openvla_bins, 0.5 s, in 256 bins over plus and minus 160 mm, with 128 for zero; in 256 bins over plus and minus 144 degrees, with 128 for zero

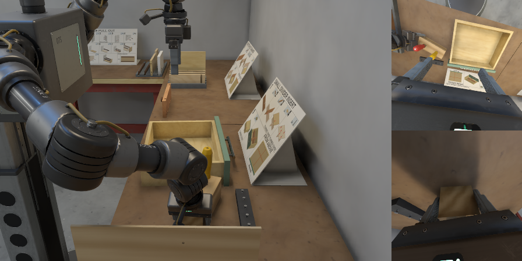R -9 254 923, 5 65 76, -99 -5 11, 75. L -59 -195 983, 0 91 42, 2 -42 91, 110. Base. Camera 1469, 0 -91 -42

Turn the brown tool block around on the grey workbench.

152 133 116 128 113 121 154 128 128 128 128 128 128 255 128 128 128
